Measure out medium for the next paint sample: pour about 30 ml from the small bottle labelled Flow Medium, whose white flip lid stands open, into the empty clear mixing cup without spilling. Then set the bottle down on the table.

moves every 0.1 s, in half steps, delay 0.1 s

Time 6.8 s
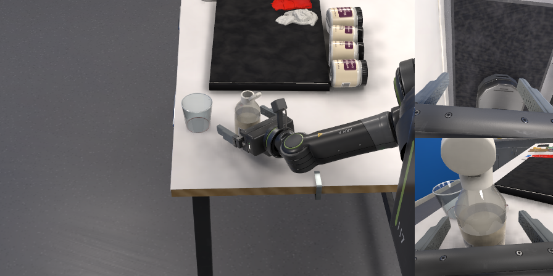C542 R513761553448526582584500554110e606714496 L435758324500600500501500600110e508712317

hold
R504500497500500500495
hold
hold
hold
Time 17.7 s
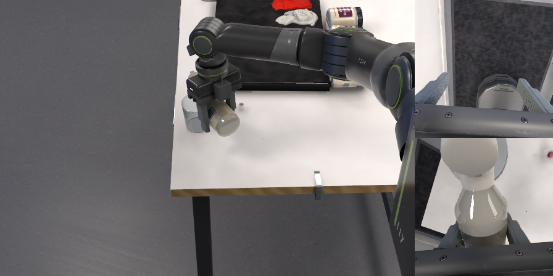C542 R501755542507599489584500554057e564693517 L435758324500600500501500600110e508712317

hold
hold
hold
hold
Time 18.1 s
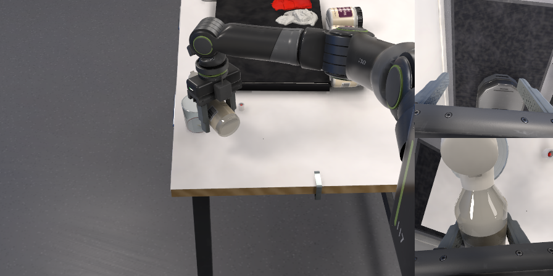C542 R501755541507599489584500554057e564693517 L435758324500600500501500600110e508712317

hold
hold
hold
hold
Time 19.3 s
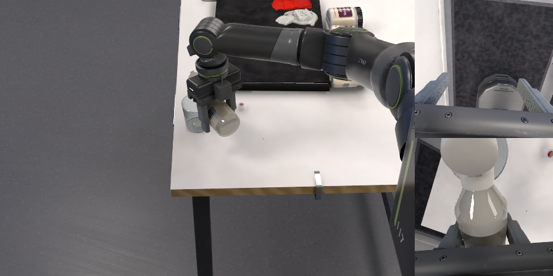C542 R501755541507599489584500554057e564693518 L435758324500600500501500600110e508712317

hold
hold
hold
hold
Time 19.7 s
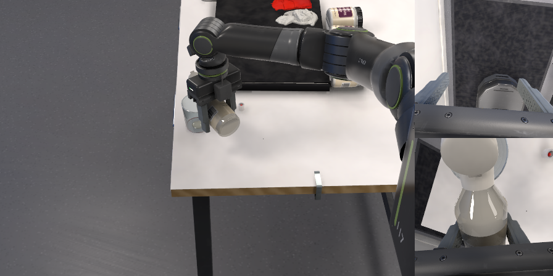C542 R501755541507599489584500554057e564693518 L435758324500600500501500600110e508712317

hold
hold
hold
hold
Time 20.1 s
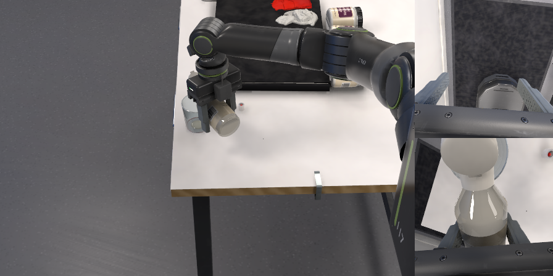C542 R501755541507599489584500554057e564693517 L435758324500600500501500600110e508712317

hold
hold
hold
hold
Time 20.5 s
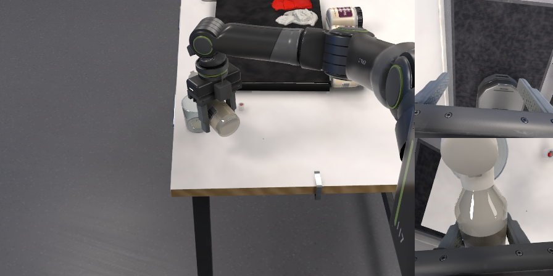C542 R501755541507599489584500554057e564693517 L435758324500600500501500600110e508712317

hold
hold
hold
R502498498498500500500
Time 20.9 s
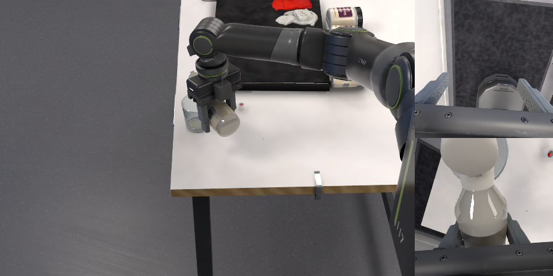C542 R501755541507599489584500554057e564693517 L435758324500600500501500600110e508712317

hold
R502498498500500498500
R504498497500500498500
hold
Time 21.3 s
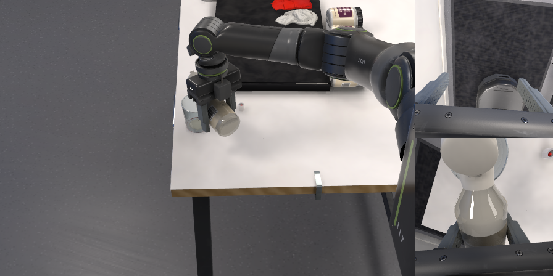C542 R501754541508599488584500554057e563693517 L435758324500600500501500600110e508712317

R504498497498500500500
hold
hold
R502498498500500498500
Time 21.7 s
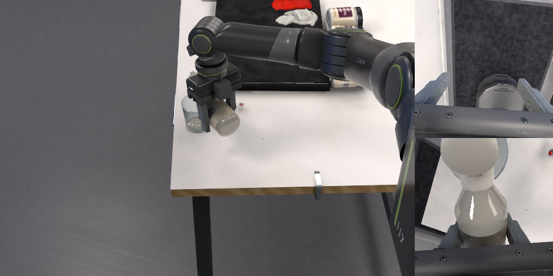C542 R501754541508599487584500554057e563693517 L435758324500600500501500600110e508712317

hold
hold
hold
R504498497498500500500
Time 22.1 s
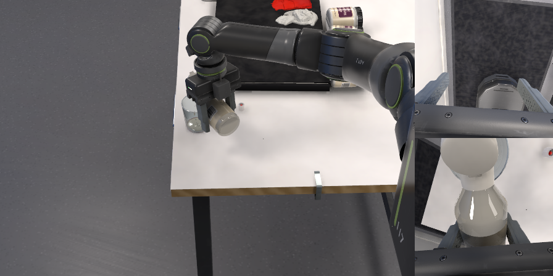C542 R501754541509599487584499554057e562693517 L435758324500600500501500600110e508712317

hold
hold
hold
hold
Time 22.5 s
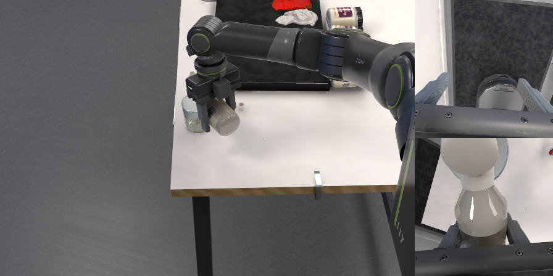C542 R501754541509599486584500554057e562693517 L435758324500600500501500600110e508712317

hold
hold
R504498497
hold
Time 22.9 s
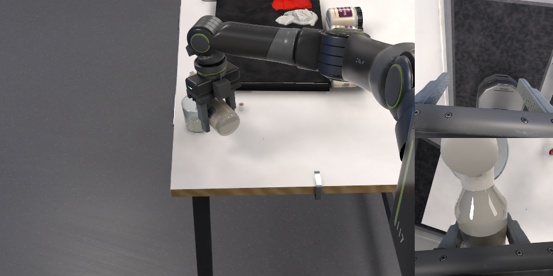C542 R501754541509599486584500554057e562693517 L435758324500600500501500600110e508712317

hold
hold
hold
hold
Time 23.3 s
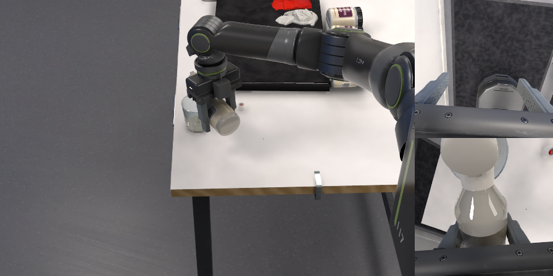C542 R501754541509599486584500554057e562693517 L435758324500600500501500600110e508712317

hold
hold
hold
hold
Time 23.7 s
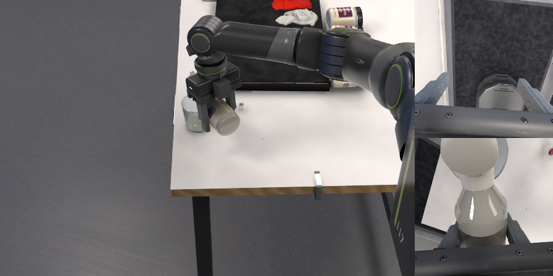C542 R501754541509599486584500554057e562693517 L435758324500600500501500600110e508712317

hold
hold
hold
hold
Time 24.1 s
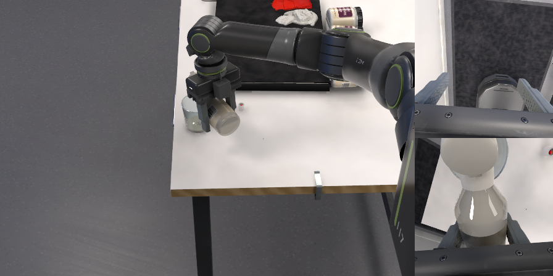C542 R501754541509599486584500554057e562693517 L435758324500600500501500600110e508712317

hold
hold
hold
hold
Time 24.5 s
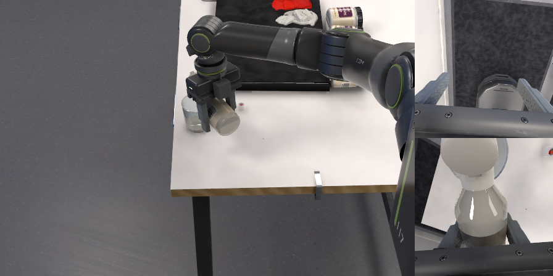C542 R501754541509599486584500554057e562693517 L435758324500600500501500600110e508712317

hold
hold
hold
hold
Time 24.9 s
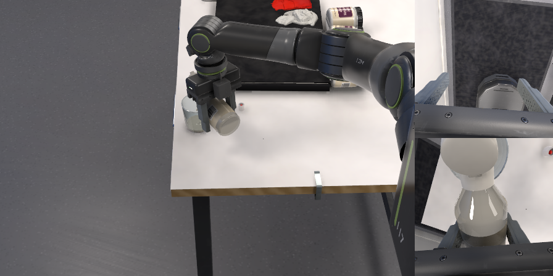C542 R501754541509599486584500554057e562693517 L435758324500600500501500600110e508712317

hold
hold
hold
hold
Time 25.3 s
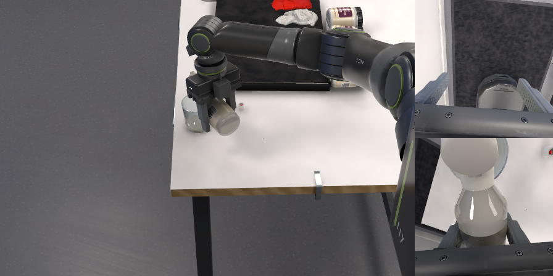C542 R501754541509599486584500554057e562693517 L435758324500600500501500600110e508712317

hold
hold
hold
hold
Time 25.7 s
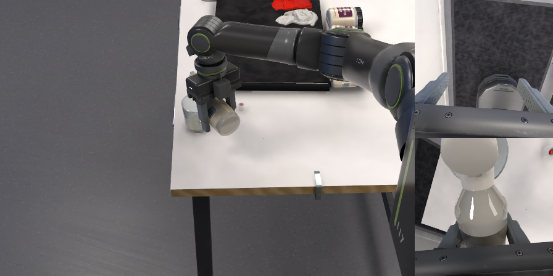C542 R501754541509599486584500554057e562693517 L435758324500600500501500600110e508712317

hold
hold
hold
hold
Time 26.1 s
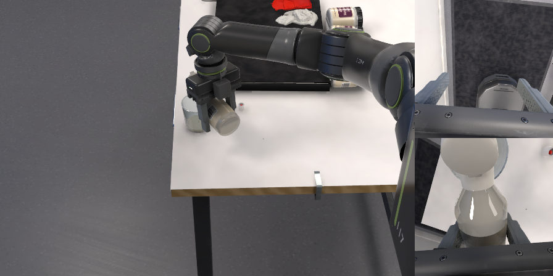C542 R501754541509599486584500554057e562693517 L435758324500600500501500600110e508712317

hold
hold
hold
hold
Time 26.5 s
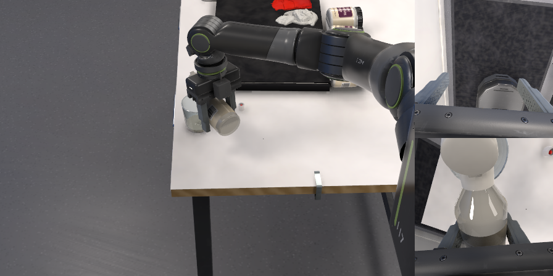C542 R501754541509599486584500554057e562693517 L435758324500600500501500600110e508712317

hold
hold
hold
hold
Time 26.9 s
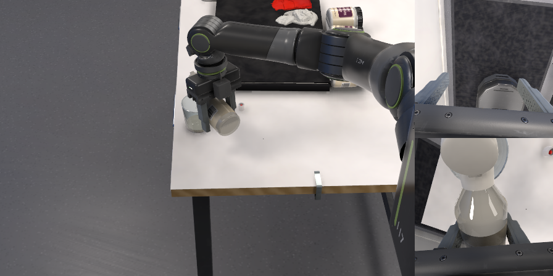C542 R501754541509599486584500554057e562693517 L435758324500600500501500600110e508712317

hold
hold
hold
hold
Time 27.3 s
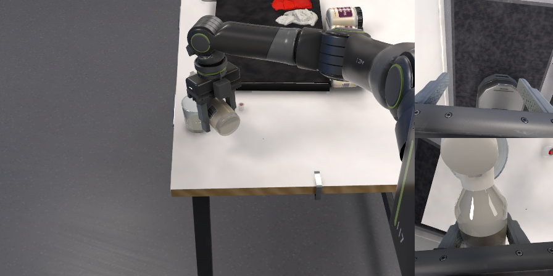C542 R501754541509599486584500554057e562693517 L435758324500600500501500600110e508712317

hold
hold
hold
hold
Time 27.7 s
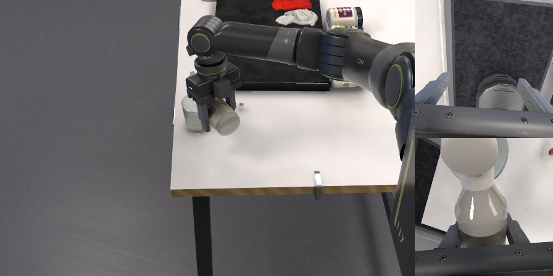C542 R501754541509599486584500554057e562693517 L435758324500600500501500600110e508712317

hold
hold
R504498497
hold
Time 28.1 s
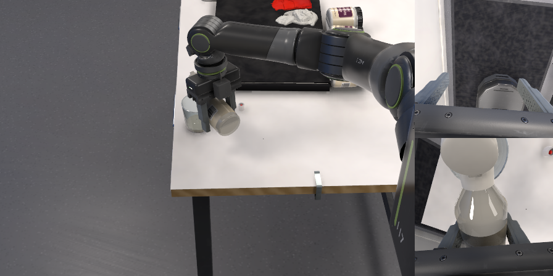C542 R501754541509599486584500554057e562693517 L435758324500600500501500600110e508712317

R504498497498500498500
hold
hold
hold
